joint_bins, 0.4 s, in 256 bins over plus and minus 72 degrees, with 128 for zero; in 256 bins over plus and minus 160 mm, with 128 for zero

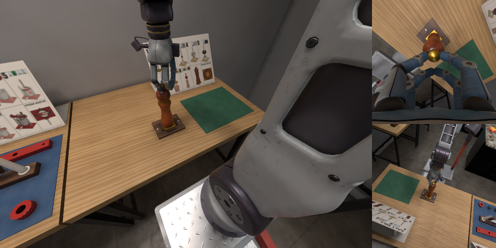R joints -4 -1 118 0 63 45, 683 26 235, 0 0 -100, 76 -66 0, 19, tips 19 -17 147, 18 18 146, -18 6 142, -18 -6 142. Torso joints 355. Camera 299 153 483, 57 -31 -76, -48 -88 0

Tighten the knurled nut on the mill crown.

127 127 129 128 128 158 7 128 128 128 128 128 128 128 128 128 128 128 128 128
